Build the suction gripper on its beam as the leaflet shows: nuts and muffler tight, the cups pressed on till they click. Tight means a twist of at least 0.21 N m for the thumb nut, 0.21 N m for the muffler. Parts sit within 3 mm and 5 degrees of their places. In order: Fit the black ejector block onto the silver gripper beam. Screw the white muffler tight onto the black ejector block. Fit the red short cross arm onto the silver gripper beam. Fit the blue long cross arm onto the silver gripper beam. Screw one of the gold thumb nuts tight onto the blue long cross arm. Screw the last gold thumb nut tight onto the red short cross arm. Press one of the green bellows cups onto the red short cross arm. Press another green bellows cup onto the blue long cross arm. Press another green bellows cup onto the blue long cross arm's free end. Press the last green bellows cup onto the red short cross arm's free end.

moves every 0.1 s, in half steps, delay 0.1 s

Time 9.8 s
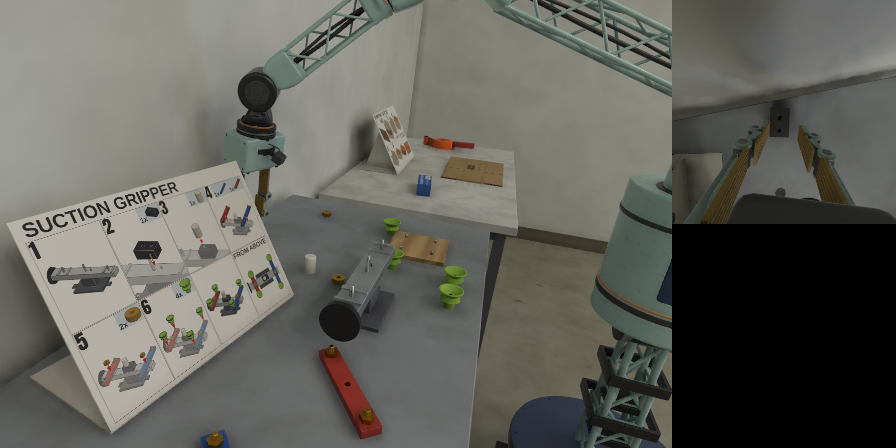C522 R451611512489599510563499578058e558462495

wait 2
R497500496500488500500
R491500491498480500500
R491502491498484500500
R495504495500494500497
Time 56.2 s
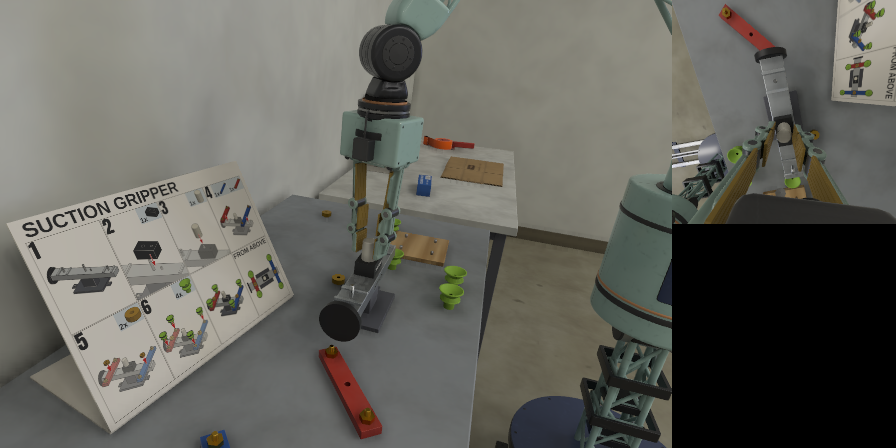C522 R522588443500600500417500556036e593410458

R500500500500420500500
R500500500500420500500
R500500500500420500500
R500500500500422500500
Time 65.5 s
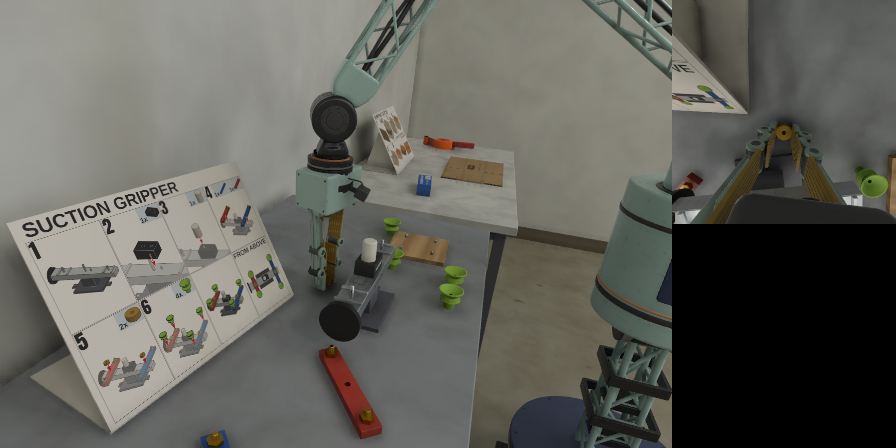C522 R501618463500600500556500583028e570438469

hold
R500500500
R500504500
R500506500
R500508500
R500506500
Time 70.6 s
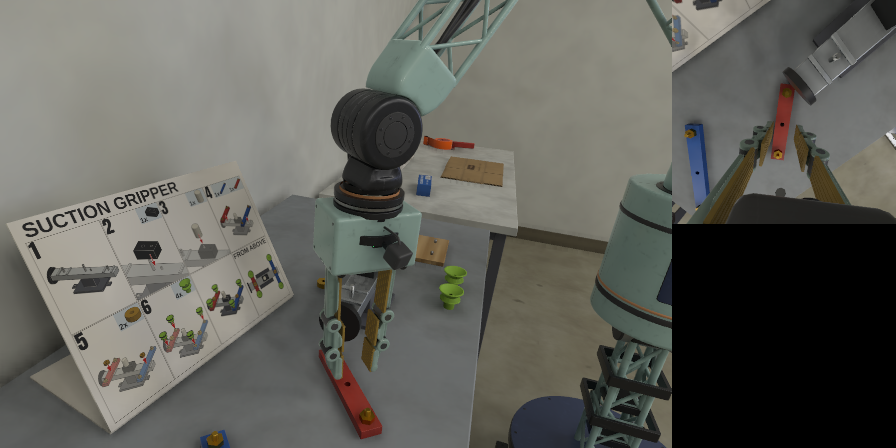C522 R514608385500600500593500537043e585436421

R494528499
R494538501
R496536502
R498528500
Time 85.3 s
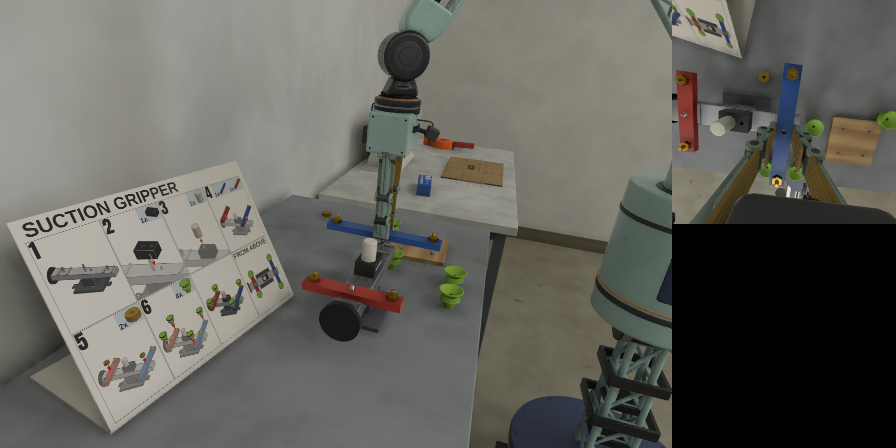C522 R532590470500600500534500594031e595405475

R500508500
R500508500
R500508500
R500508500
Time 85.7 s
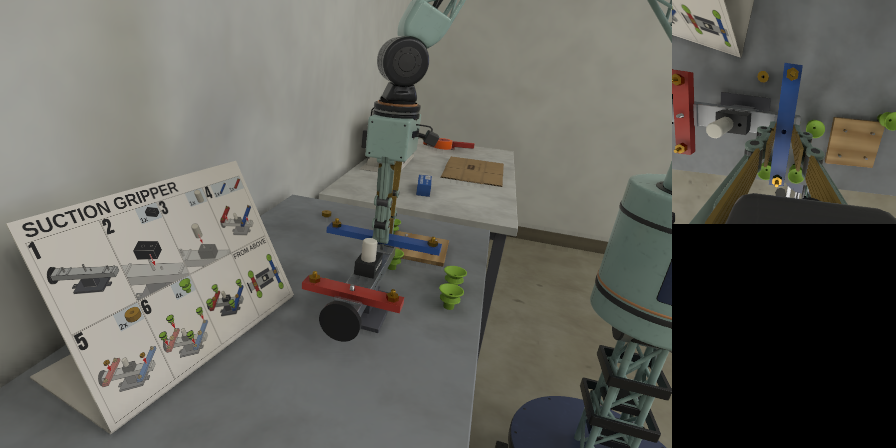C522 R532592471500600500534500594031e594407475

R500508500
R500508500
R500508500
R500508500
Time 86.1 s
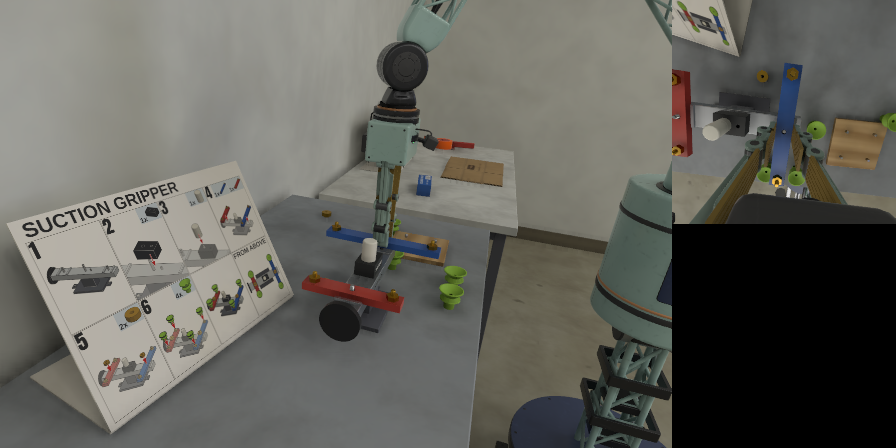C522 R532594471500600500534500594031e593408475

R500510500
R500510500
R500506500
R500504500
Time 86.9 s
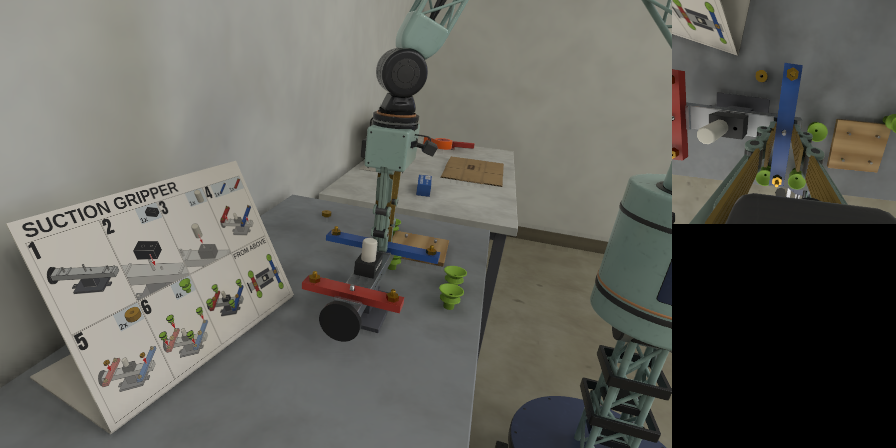C522 R532596471500600500534500594031e591410475

hold
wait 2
R500500498500500500513
hold
hold
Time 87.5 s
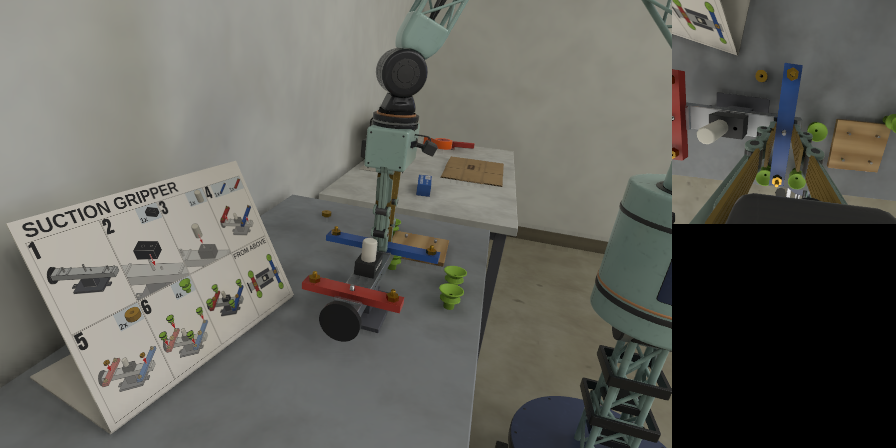C522 R532597471500600500534500594031e591410475

hold
hold
hold
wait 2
R500478504
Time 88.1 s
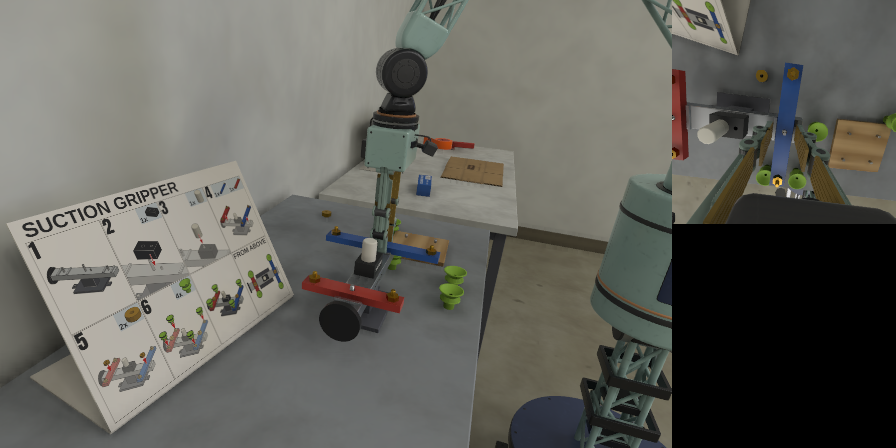C522 R532597470500600500534500594044e591410474

R499456510
R492450529
R484466550500498500497
R472490579500494500500
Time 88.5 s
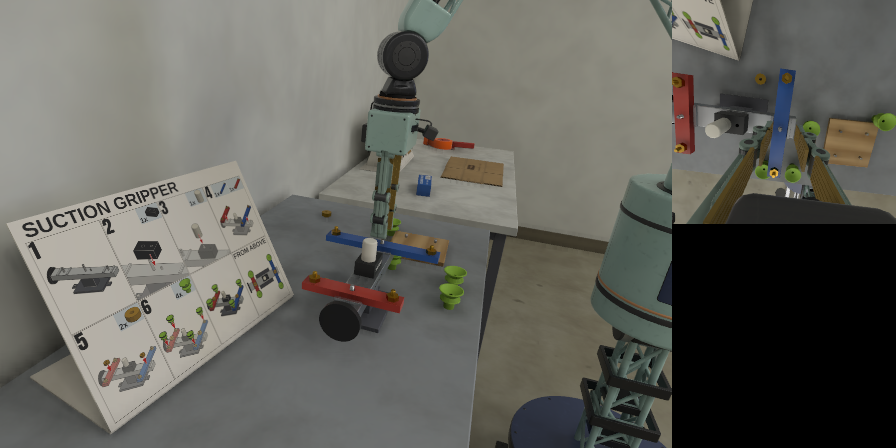C522 R531588474500600500533500594044e595406477

R468510597500492500500
R465522607500492500500
R465522609500492500500
R465518609502492500500
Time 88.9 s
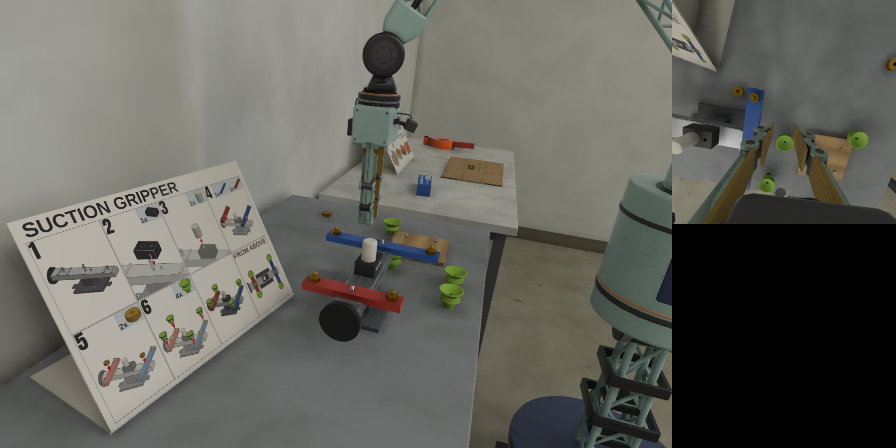C522 R524590495500600499528501596041e592408489

R465522609502492500500
R465522607504490502500
R465522609504490502500
R465520607504490502500
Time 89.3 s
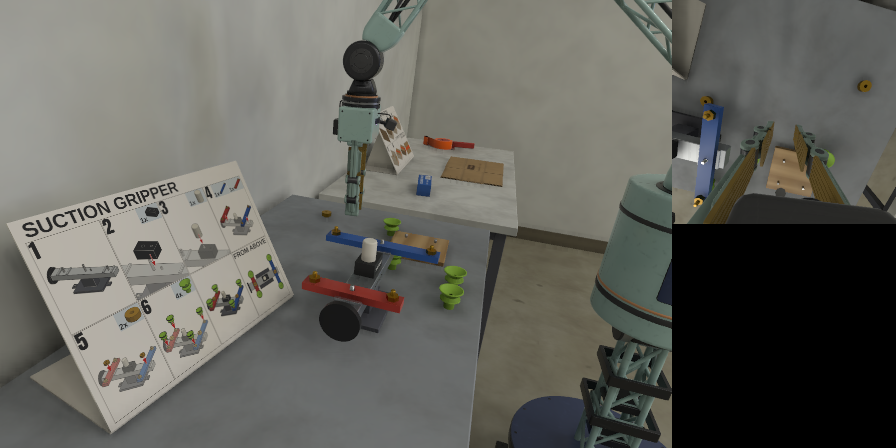C522 R517595518501600498521501598041e587416504

R465520609504492502500
R465520609504492502500
R465522609504490502500
R465522609503490504500
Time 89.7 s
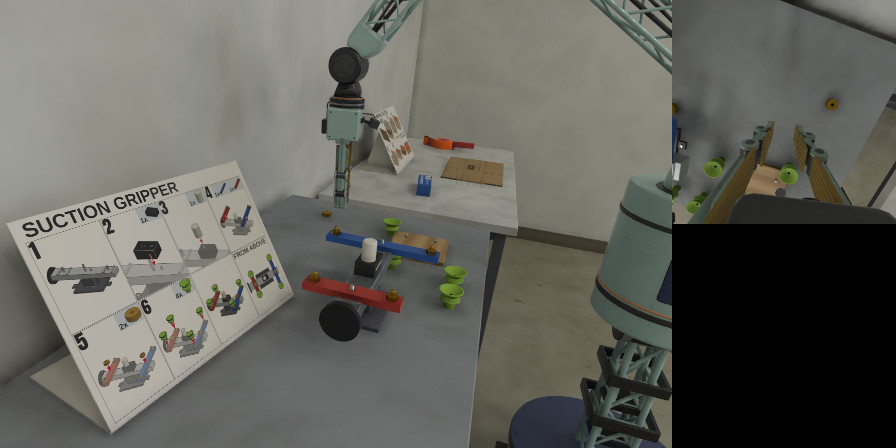C522 R509599541501600498514501599041e583425519

R465522607503492504500
R468520599504494502500
R471520587504494502500
R479522558
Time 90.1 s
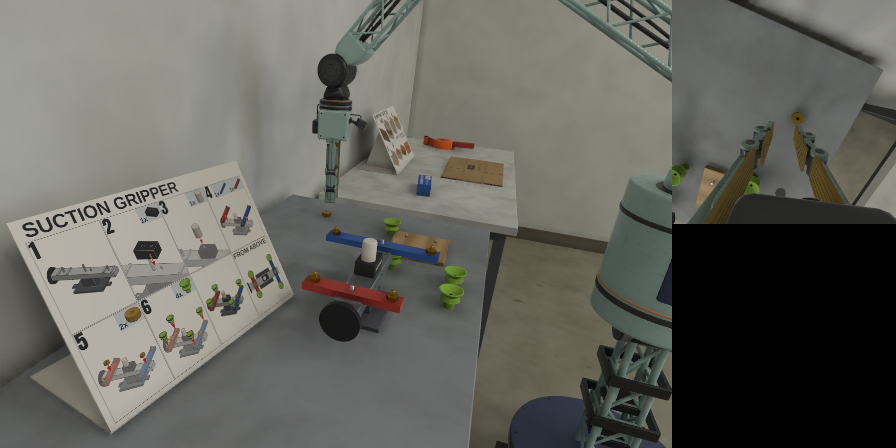C522 R502603563501600498508502600041e580435532

R490526529
R495520507
R498512500
hold
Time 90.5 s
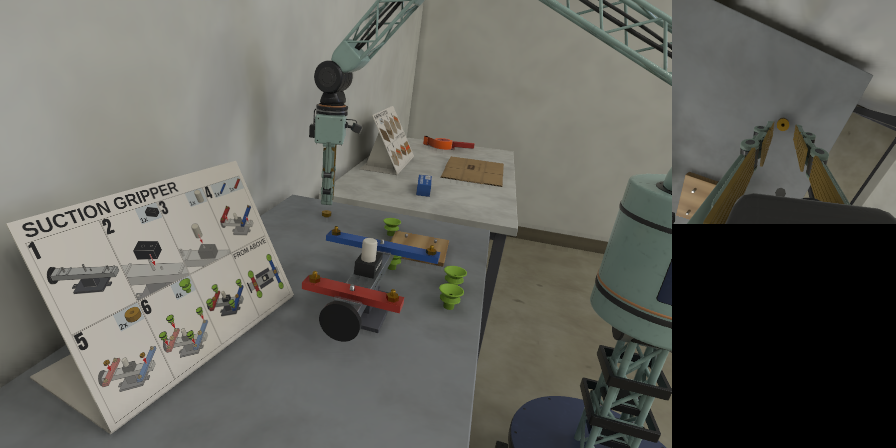C522 R500608569501600499507501600041e579441538

R500502498
hold
hold
R500516498
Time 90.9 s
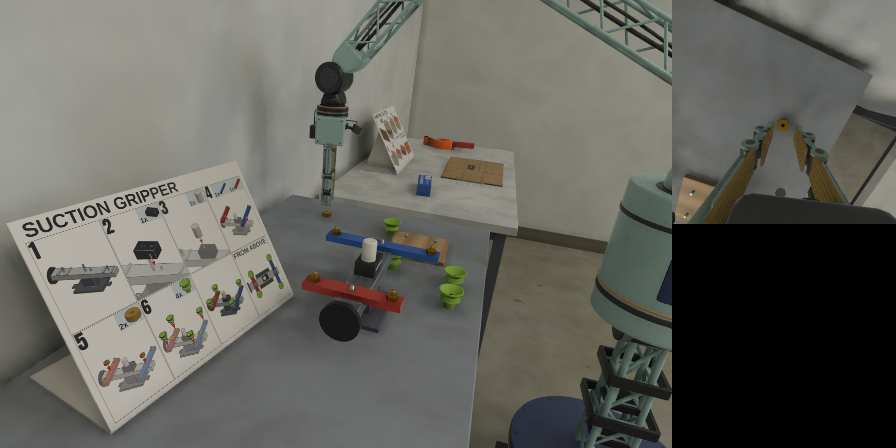C522 R500608569500600500507500600041e579441537

R500532496
R500542496
R500540498
R500530500
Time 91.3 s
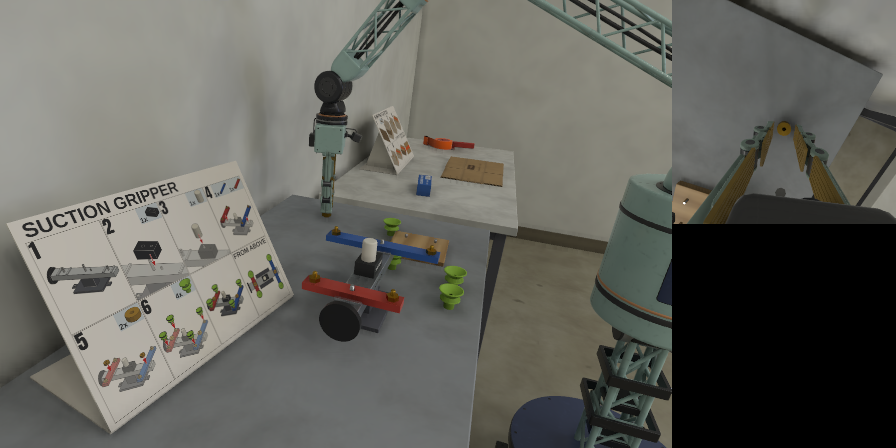C522 R500615568500600500507500600041e577445537

R500524500
hold
R500502500
hold
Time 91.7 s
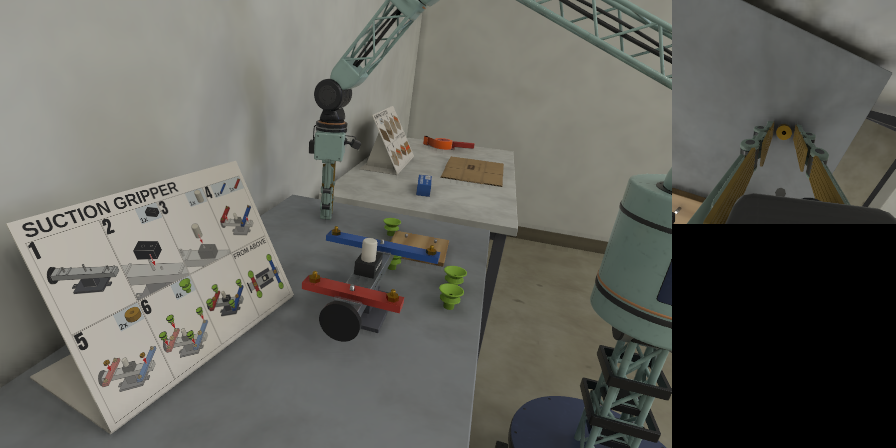C522 R500619568500600500507500600041e575448538

R500500500500500500476
hold
R500502500
hold
hold
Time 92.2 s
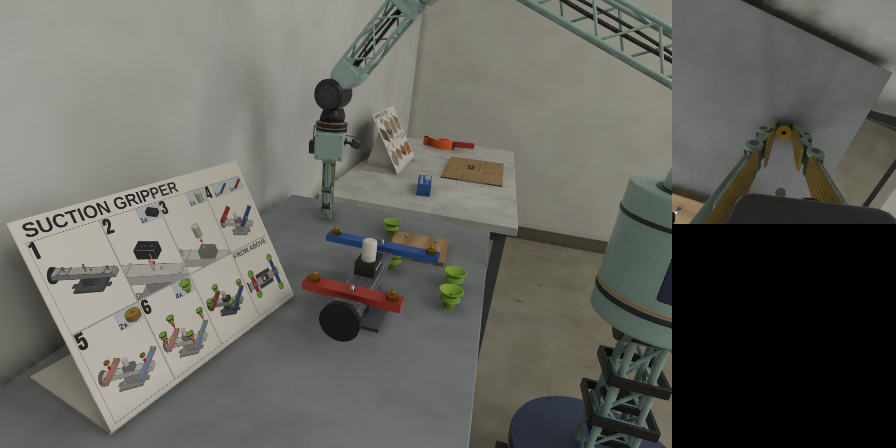C522 R500619568500600500507500600029e575448538

hold
hold
hold
R500482496
R503466488500498500500
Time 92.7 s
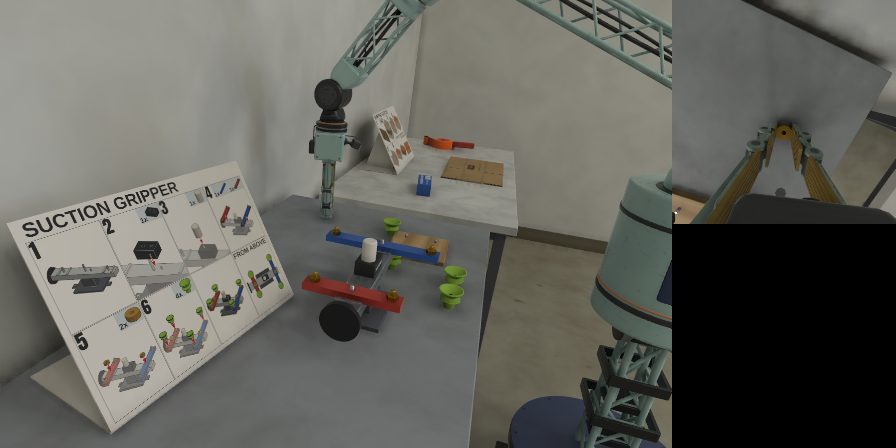C522 R500619568500600500507500600028e575448538

R512460465500486500500
R519470442500470500500
R523474426500448498500
R525472422500432498500
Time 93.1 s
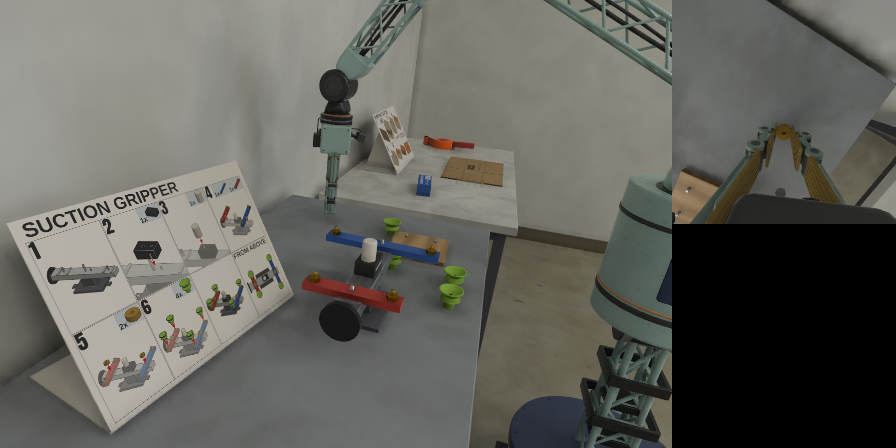C522 R503611559499600500491500600028e578440533

R525476422498426496500
R525476422498426496500
R525476424498426498500
R525476424498424498500
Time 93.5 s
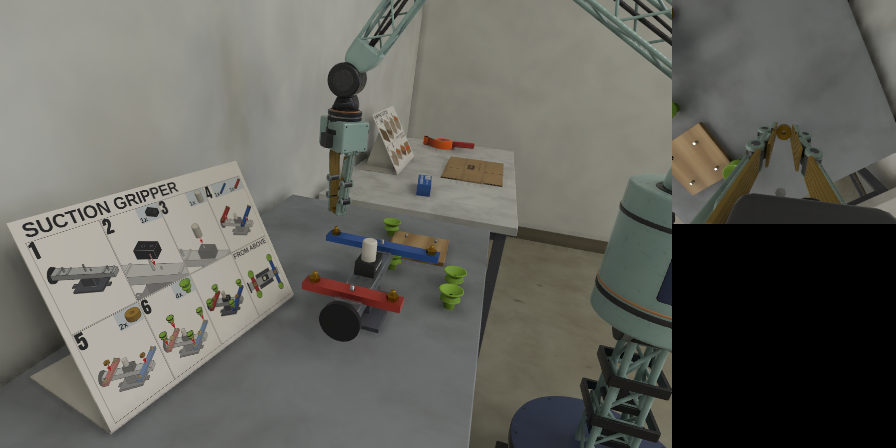C522 R509606543499600501440499580028e580431522

R525476424498424498500
R523478424498426496500
R523476424498426496500
R525476424498426498500
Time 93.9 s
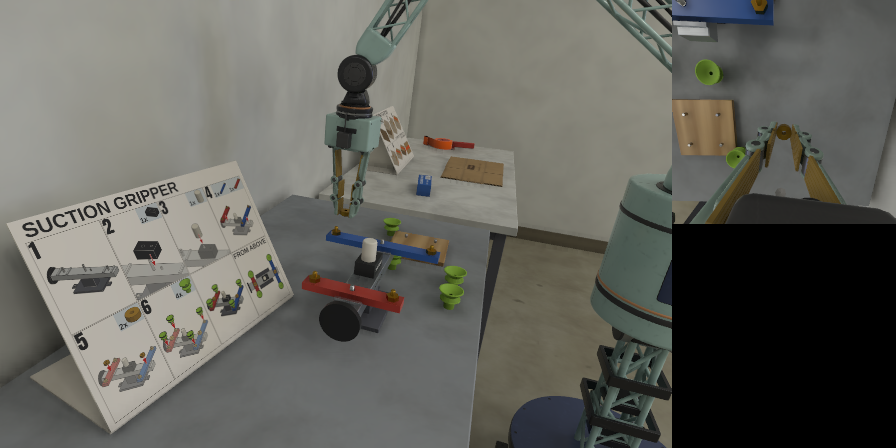C522 R514601527499600501407499536028e583423512

R523476424496426498500
R525476424496426498500
R523476424498426498500
R525476424498424498500
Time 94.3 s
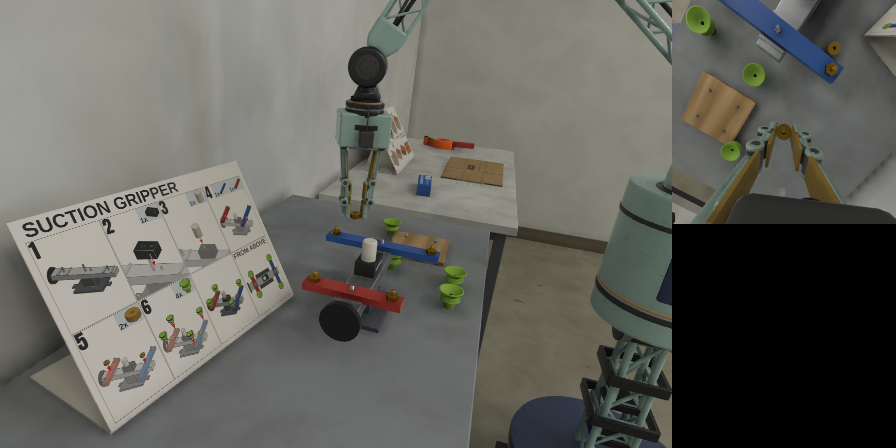C522 R519596510499600501402500481028e587416501

R525476424498424498500
R523476424498426498500
R525476424498426498500
R525476424498426498500
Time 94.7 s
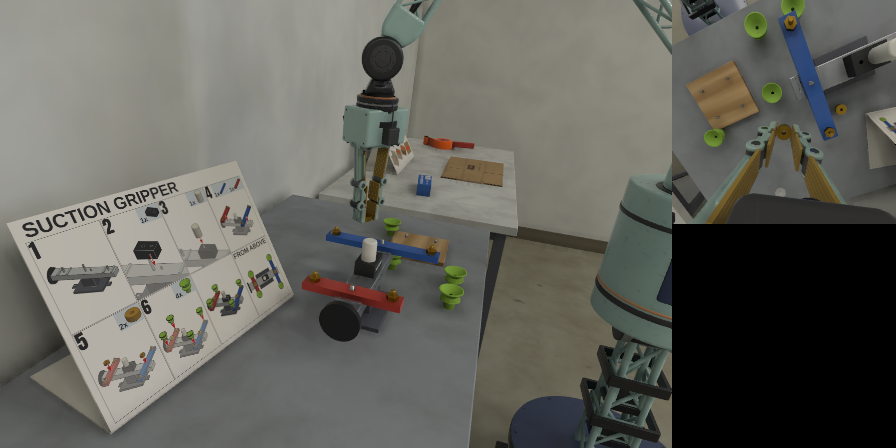C522 R524591494499600501428500431028e591410491

R525478422496426498500
R523478422496430498500
R522486430498446498500
R519496440498464498500
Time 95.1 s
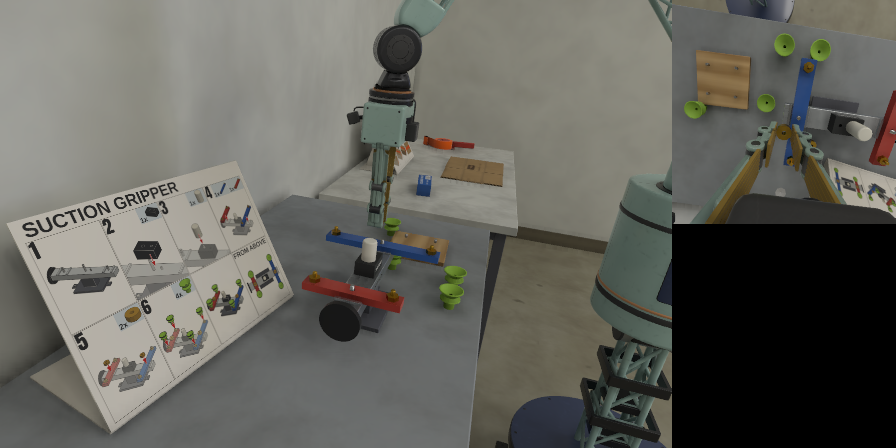C522 R530586477499600501473501404028e596405480

R512510463498480498500
R506520485
R502518496
R500510498
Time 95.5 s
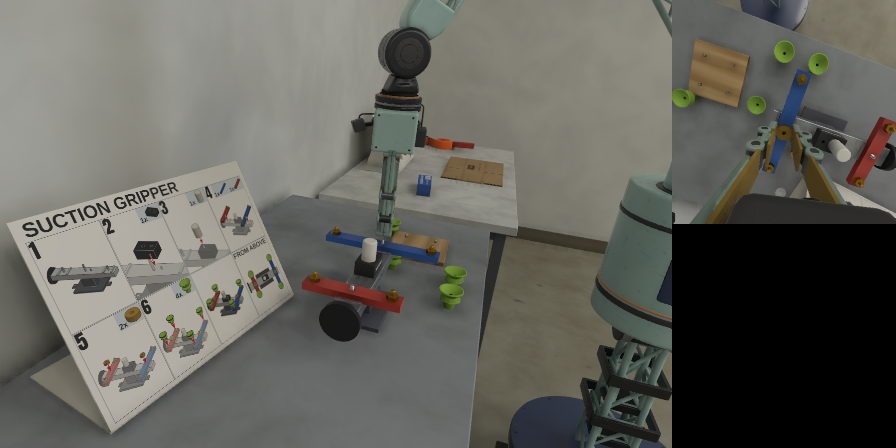C522 R532589471500600501486501401028e596405475

R500504500498500502500
hold
hold
hold
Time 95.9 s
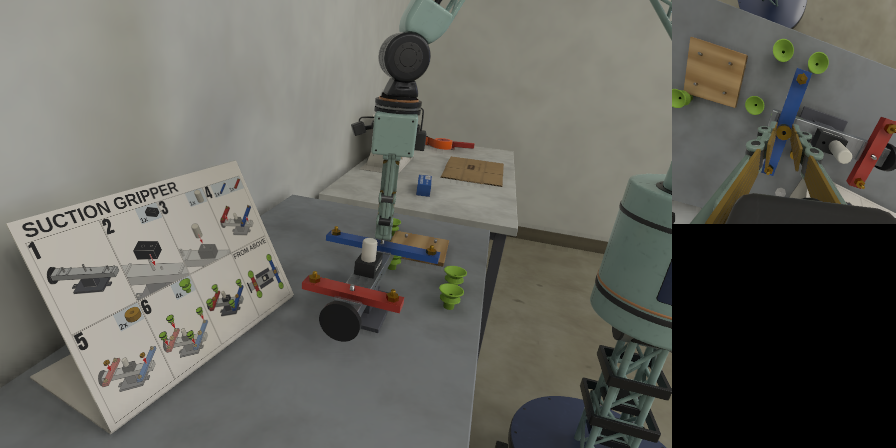C522 R532590471500600500486500401028e595405475

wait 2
R500504500
R498508500
R498508500
R500508500
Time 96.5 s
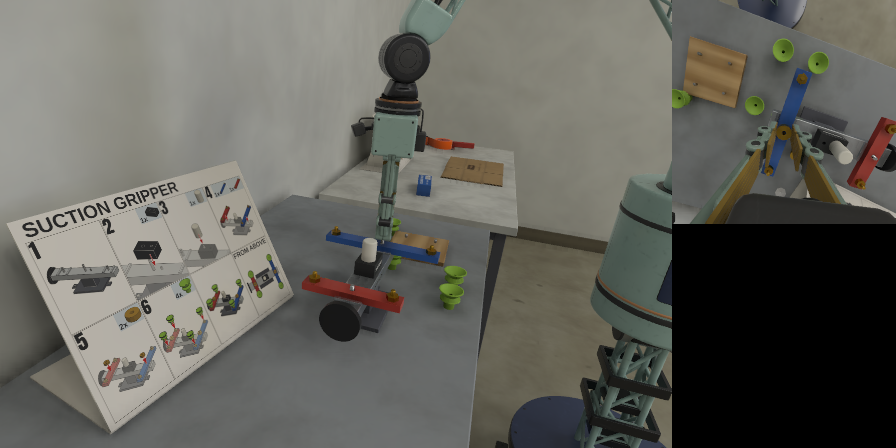C522 R532591471500600500485500401028e595406475

R500508500
R500508500
R500506500
R500506500
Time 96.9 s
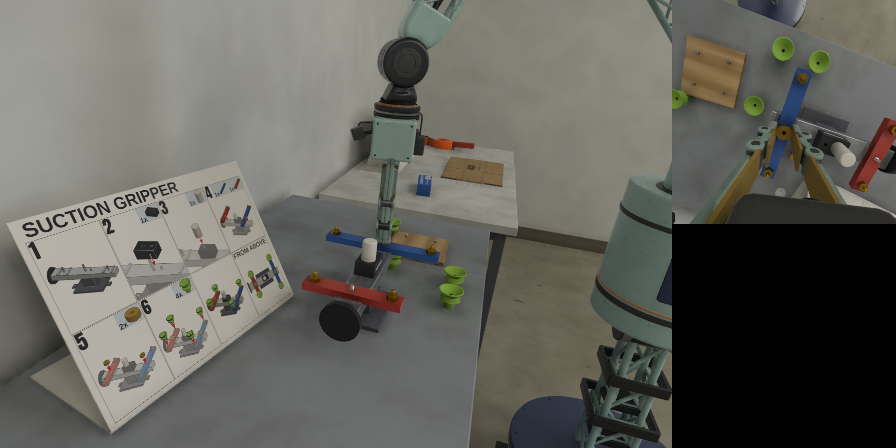C522 R532592471500600500485500401028e594407475

hold
hold
R498502500500534500500
R498502500500570500500
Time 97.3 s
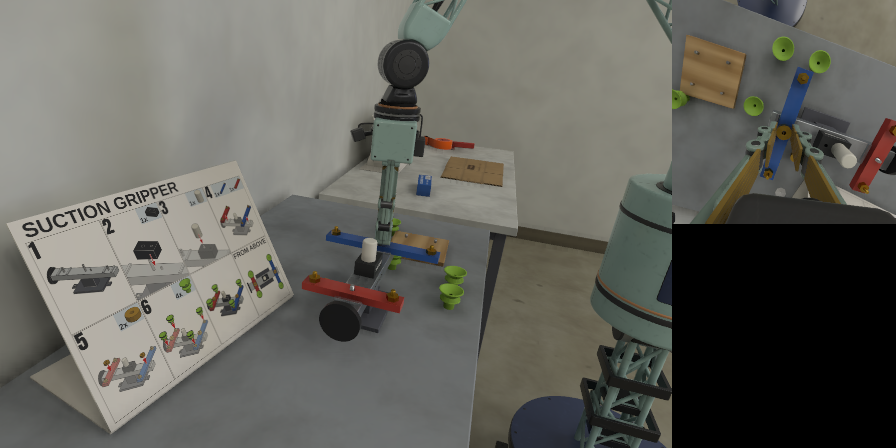C522 R532593471500600500485500401028e593407475

R498502500500584500500
R498502500500584500500
R498502500500582500500
R498502500500584500500
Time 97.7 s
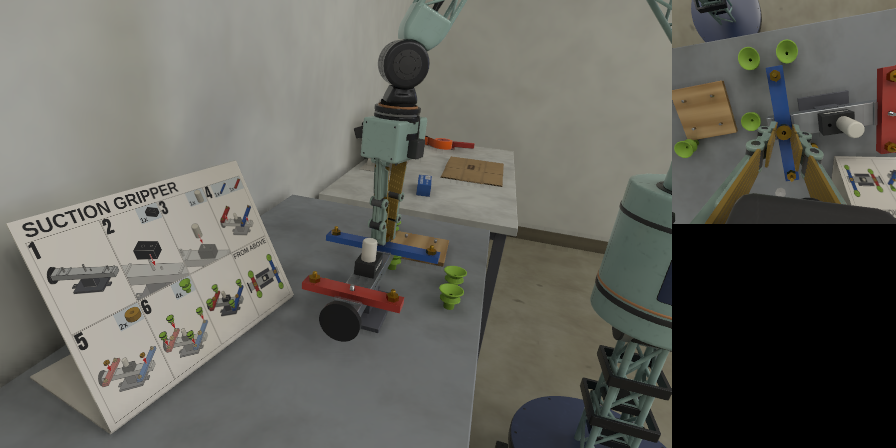C522 R532593471500600500435500424028e593407475

R498502500500584500500
R498502500500584500500
R498502500500584500500
R498502500500584500500
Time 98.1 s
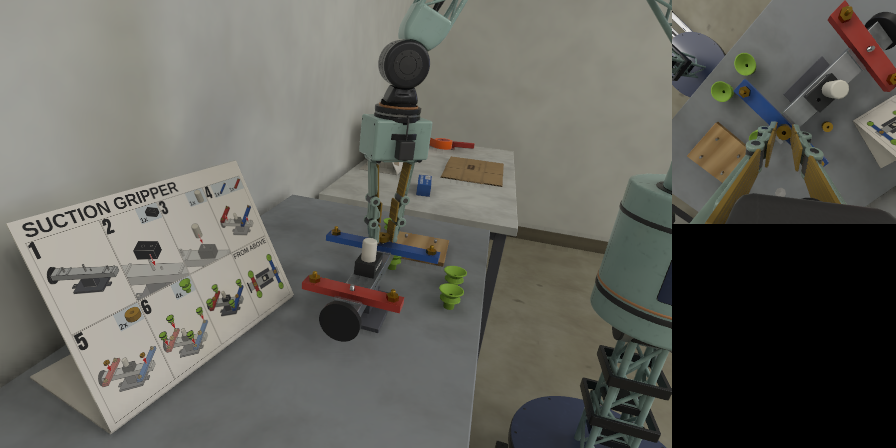C522 R532593471500600500403500476028e593407475

R498502500500584500500
R498502500500584500500
R498502500498584500500
R498502500498584500500
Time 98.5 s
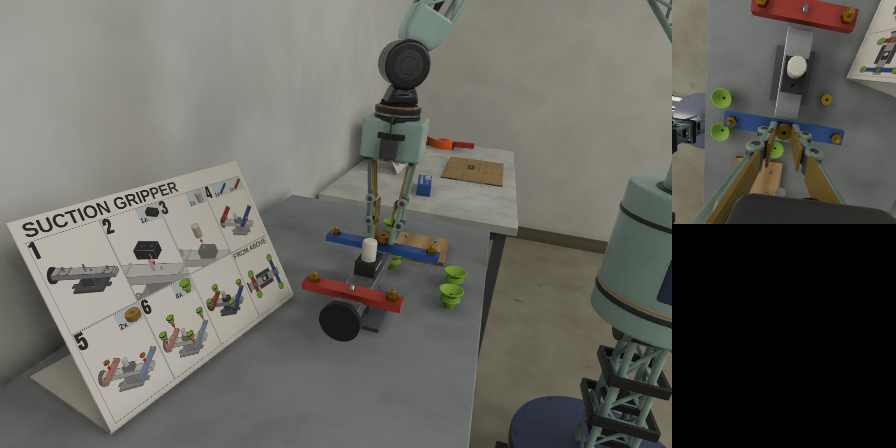C522 R532593471500600501407499538028e593407475

R498502500500586500500
R498502500500584498500
R498502500498584500500
R500502500500584502500
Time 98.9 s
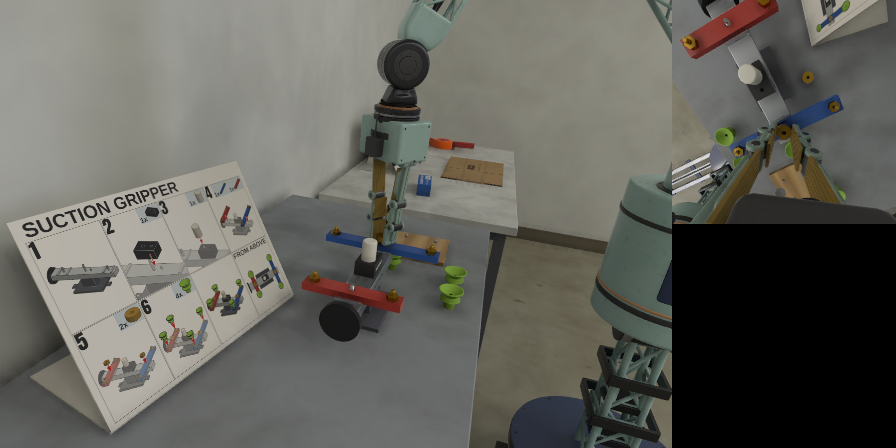C522 R532593471500600500447500585028e593408475

R500502500500584500500
R498502500500584500500
R498502500500584500500
R500502500500584500500
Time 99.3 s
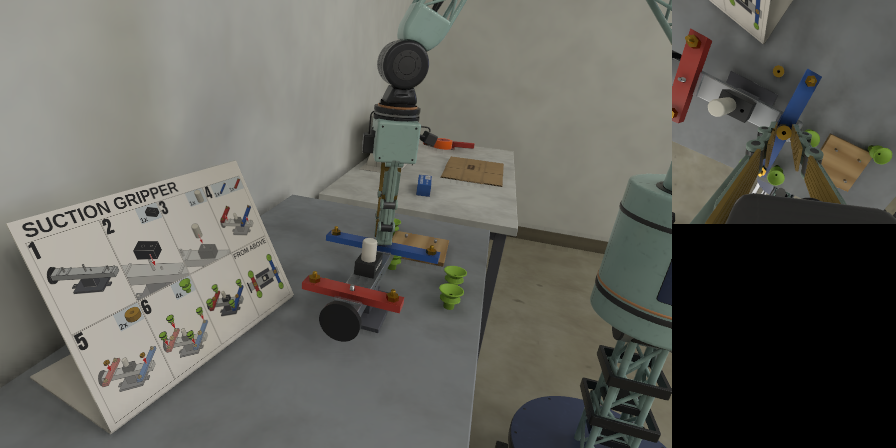C522 R532593471500600500508500600028e593408475

R498502500500584500500
R500502500500582500500
R500502500500582500500
R500502500500584500500
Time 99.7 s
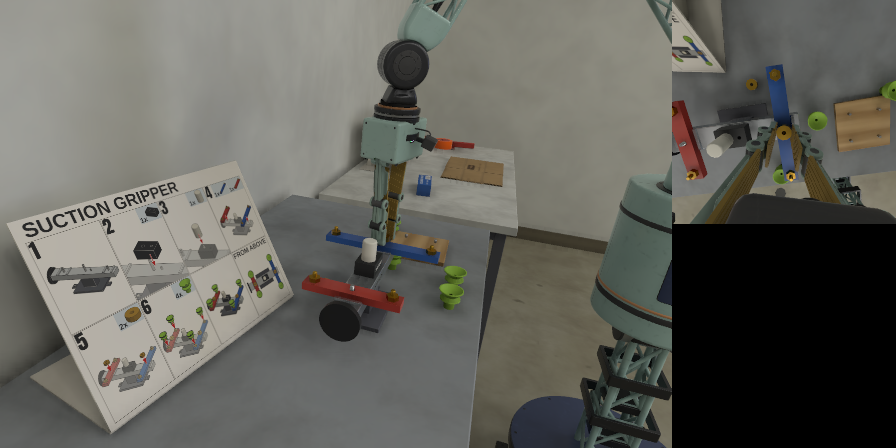C522 R532593471500600500564500576028e593408475

R500502500500584500500
R498502500500584500500
R498502500500584500500
R500502500500582500500
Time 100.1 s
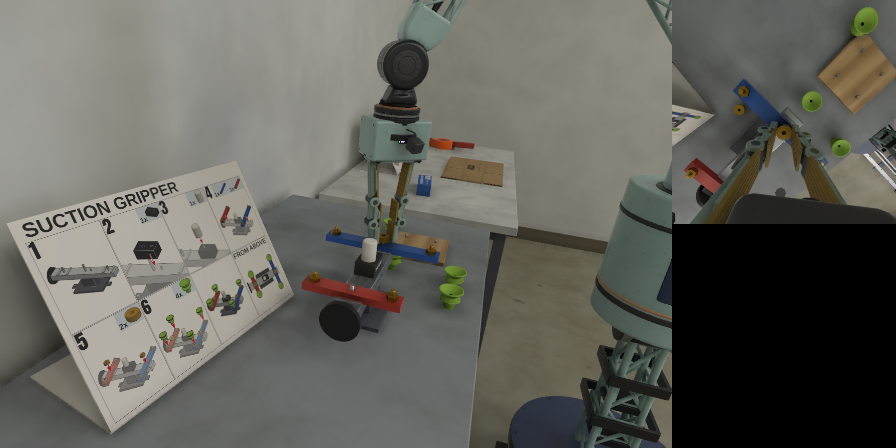C522 R532593471500600500597500524028e593408475

R500502500500582500500
R500502500500584500500
R498502500500584500500
R498502500500582500500
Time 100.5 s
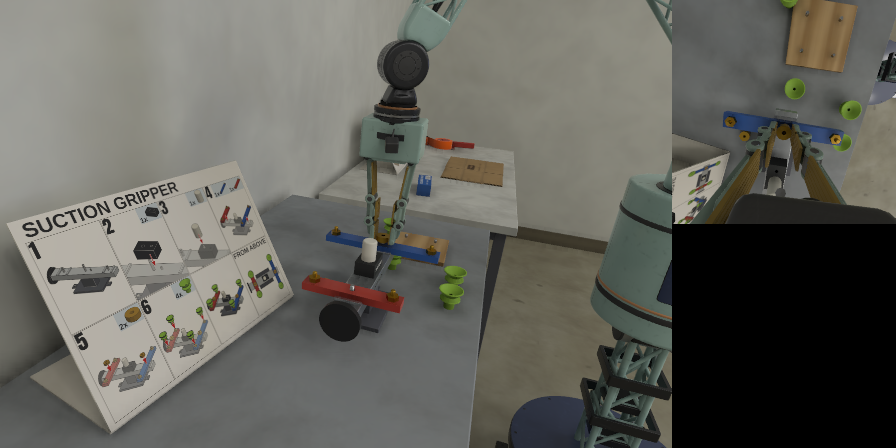C522 R532593471500600500593500462028e593408475

R498502500500582500500
R500502500500584502500
R500502500500584502500
R498502500500560500500
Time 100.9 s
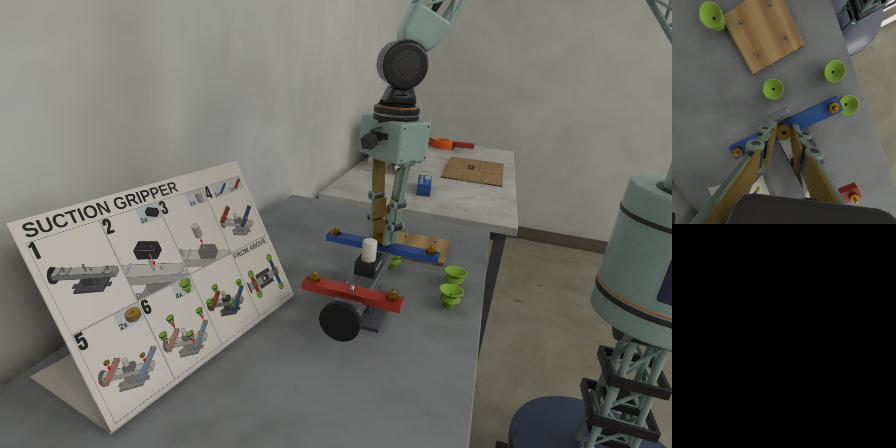C522 R532593471500600500553500415028e593408475

R498502500500526498500
R498502500500506500500
hold
R500500500500500500500
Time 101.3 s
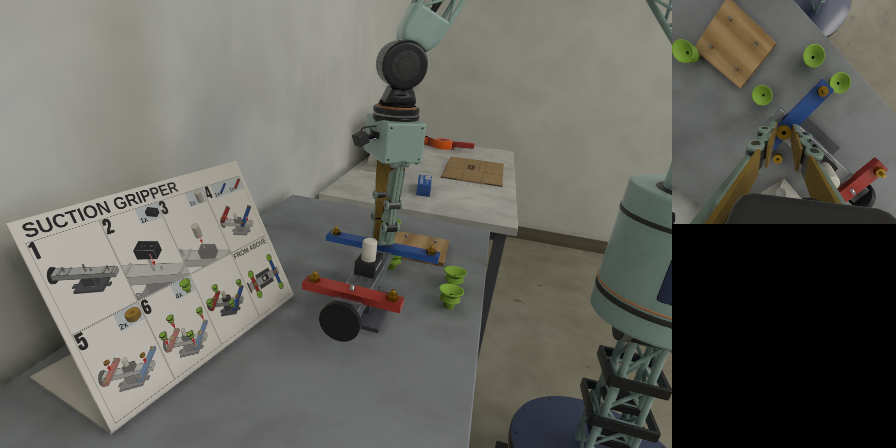C522 R532593471501600500527500404028e593408475

hold
hold
hold
hold
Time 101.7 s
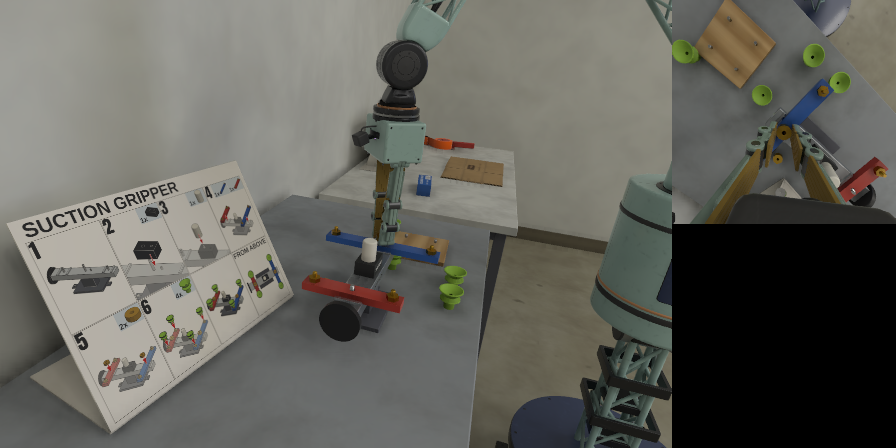C522 R532593471501600500527500404028e593408475

R500500500500468502510
R500502500500436502509
R498502500500420500500
R498500500500418500500
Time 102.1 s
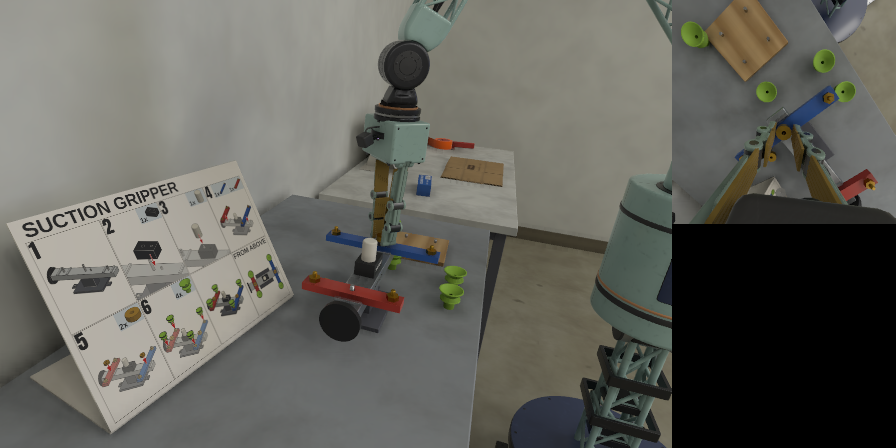C522 R532593471500600500548500412038e593408475

R500500500500416500500
R502500500500416500500
R500500500500418500500
R500500500500418500500
